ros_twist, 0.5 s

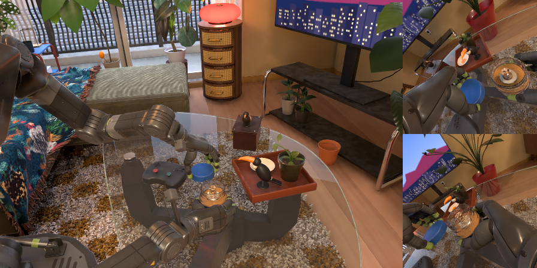R 613 87 59, 17 93 -34, 98 -17 1, 69, tips 15 6 125, 21 90 126, 4 90 126, -12 90 122, -27 86 110. L 595 186 92, 0 0 -100, -95 -30 0, 65, tips 14 -9 124, 22 -88 125, 4 -89 125, -12 -82 122, -27 -84 109. Camera 541 -584 680, 7 86 -51, 99 -12 -6

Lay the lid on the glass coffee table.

right_twist: {linear: {x: 0.001, y: -0.001, z: 0.000}, angular: {x: 0.00, y: 0.00, z: 0.00}}
right_gripper: {position: 0.054}
right_thumb: {thumb_x: 0.000, thumb_y: 0.000, thumb_z: 0.000}
right_index: {index_x: 0.000, index_y: 0.000, index_z: 0.000}
right_middle: {middle_x: 0.000, middle_y: 0.000, middle_z: 0.000}
right_ring: {ring_x: 0.000, ring_y: 0.000, ring_z: 0.000}
right_little: {little_x: 0.000, little_y: 0.000, little_z: 0.000}
left_twist: {linear: {x: -0.001, y: 0.011, z: -0.117}, angular: {x: 0.00, y: 0.01, z: -0.07}}
left_gripper: {position: 0.050}
left_thumb: {thumb_x: 0.000, thumb_y: 0.000, thumb_z: 0.000}
left_index: {index_x: 0.000, index_y: 0.000, index_z: 0.000}
left_middle: {middle_x: 0.000, middle_y: 0.000, middle_z: 0.000}
left_ring: {ring_x: 0.000, ring_y: 0.000, ring_z: 0.000}
left_little: {little_x: 0.000, little_y: 0.000, little_z: 0.000}
